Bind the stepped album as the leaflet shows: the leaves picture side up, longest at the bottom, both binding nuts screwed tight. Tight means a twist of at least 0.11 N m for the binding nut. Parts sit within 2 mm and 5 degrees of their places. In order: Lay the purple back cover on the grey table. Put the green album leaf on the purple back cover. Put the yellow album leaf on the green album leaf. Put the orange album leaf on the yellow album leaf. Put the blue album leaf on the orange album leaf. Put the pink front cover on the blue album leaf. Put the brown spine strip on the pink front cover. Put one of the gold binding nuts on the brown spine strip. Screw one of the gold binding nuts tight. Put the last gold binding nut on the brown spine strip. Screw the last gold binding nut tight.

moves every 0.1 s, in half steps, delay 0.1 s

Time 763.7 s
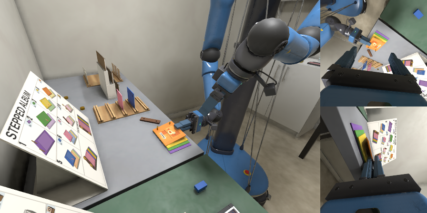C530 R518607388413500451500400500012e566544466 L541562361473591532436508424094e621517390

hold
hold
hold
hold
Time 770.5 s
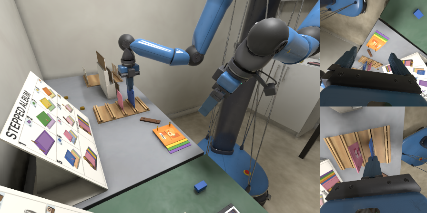C530 R462585443498600506586499550002e541542447 L541562361473591532436508424094e621517390

R516478473546478515500
R521482469551474517500
R526488471554468518500
R527492473552464518500
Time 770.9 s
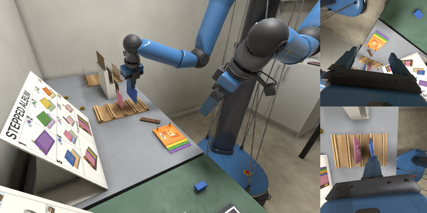C530 R466580437484592537578488562002e548543443 L541562361473591532436508424094e621517390

R532498473548462518500
R533504472547460516500
R537510470544456515500
R538512468541452514500
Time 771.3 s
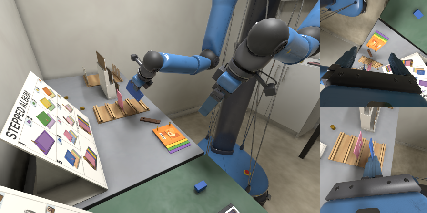C530 R472579430458569560560471575002e560545444 L541562361473591532436508424094e621517390

R540514467538450512500
R543516463537450510500
R544520461537448510500
R542520457535446511500
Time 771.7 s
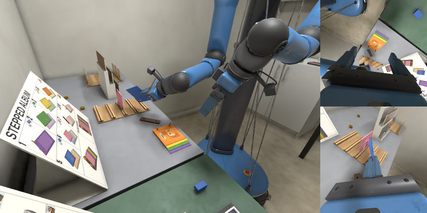C530 R482582422430545556534452581002e570545453 L541562361473591532436508424094e621517390

R541520455535446511500
R543518454535448511500
R543516454535448511500
R541516453536448512500
